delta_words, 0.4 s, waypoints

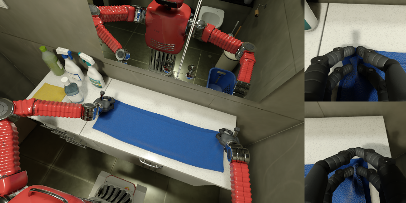R 461 856 285, 22 71 67, 95 0 -32, 0, tips 18 -4 147, 18 5 148, -18 9 145, -18 -8 145. L -227 883 494, 23 71 67, 95 -1 -32, 1, tips 18 8 147, 18 -8 147, -18 -11 147, -18 11 148. Camera 922, 4 87 49, 100 -5 0

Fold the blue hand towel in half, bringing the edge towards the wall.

R right 0t500526484i500462473m500468480r500532480 L left 4 away 1 tipaway 0 open 9t500505500i500495500m500499498r500502498
